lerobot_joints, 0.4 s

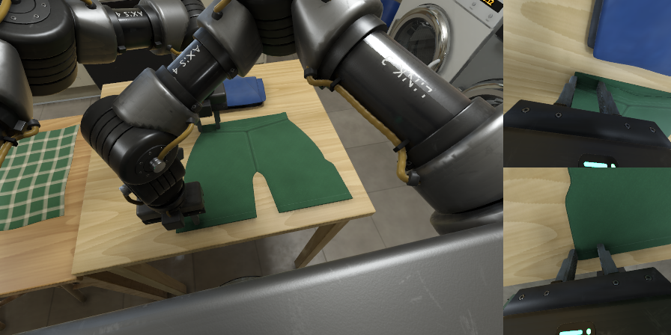R joints 103 -19 -109 107 -64 5 35, 328 89 17, 0 0 -100, 0 -100 0, 38. L joints 98 -8 -118 62 -67 20 -18, 589 5 17, 0 0 -100, 1 -100 0, 38. Torso joints 629. Base. Head -12 58. Camera 118 -14 531, 52 -11 -85, -21 -98 0
{"right_j1.pos": 102.7, "right_j2.pos": -19.2, "right_j3.pos": -109.3, "right_j4.pos": 107.1, "right_j5.pos": -64.0, "right_j6.pos": 5.0, "right_j7.pos": 35.1, "right_grip.pos": 34, "left_j1.pos": 97.7, "left_j2.pos": -7.5, "left_j3.pos": -117.6, "left_j4.pos": 62.2, "left_j5.pos": -67.4, "left_j6.pos": 19.7, "left_j7.pos": -17.8, "left_grip.pos": 34, "t1.pos": 629.5, "forward.pos": 0.0, "left.pos": 0.0, "turn_left.pos": 0.0, "pan.pos": -12.1, "tilt.pos": 58.0}

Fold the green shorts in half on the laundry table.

{"right_j1.pos": 102.1, "right_j2.pos": -19.2, "right_j3.pos": -109.9, "right_j4.pos": 106.6, "right_j5.pos": -63.8, "right_j6.pos": 4.6, "right_j7.pos": 34.6, "right_grip.pos": 34, "left_j1.pos": 97.2, "left_j2.pos": -7.6, "left_j3.pos": -117.8, "left_j4.pos": 61.8, "left_j5.pos": -67.1, "left_j6.pos": 19.6, "left_j7.pos": -18.0, "left_grip.pos": 34, "t1.pos": 629.4, "forward.pos": 0.1, "left.pos": 0.0, "turn_left.pos": 0.0, "pan.pos": -12.1, "tilt.pos": 58.0}
